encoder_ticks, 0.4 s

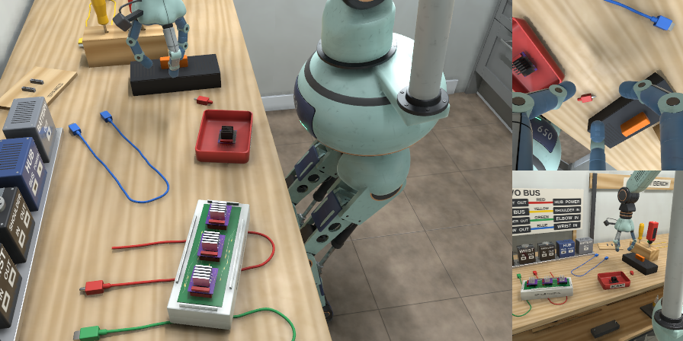R joints -5 6 126 0 40 77, 347 31 978, 0 1 -100, 30 -96 -1, 55, tips 0 -36 147, 31 18 147, -31 18 147. Torso joints 271. Base. Camera 333 843 1444, -14 -71 -69, -98 19 0
1995,2112,3486,2046,2504,2930,55,0,-36,147,31,18,147,-31,18,147,271,0,0,2048

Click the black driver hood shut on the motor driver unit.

2153,2110,3503,2073,2486,2883,56,0,-36,147,31,18,147,-31,18,147,271,0,0,2048
